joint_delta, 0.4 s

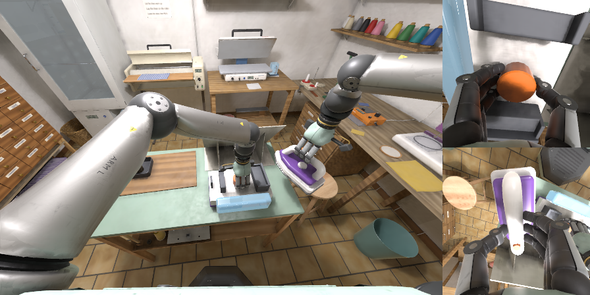R joints 131 50 -131 105 -76 22 18, 516 -340 278, 0 0 -100, -51 86 0, 22, tips 0 -21 145, 23 18 146, 0 18 146, -23 18 146. L joints 99 -11 -123 72 -59 18 5, 525 -94 92, 0 0 -100, 99 15 0, 53, tips 0 36 145, 23 -28 147, 0 -35 147, -23 -26 147. Torso joints 759. Base. Camera 138 -5 708, 70 0 -71, -1 -100 0

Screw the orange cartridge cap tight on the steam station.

R506499502500495505500485t500531485i500482493m500483494r500483494 L505498494501502506325485t500484497i500509498m500508499r500509498 T498 B500500500
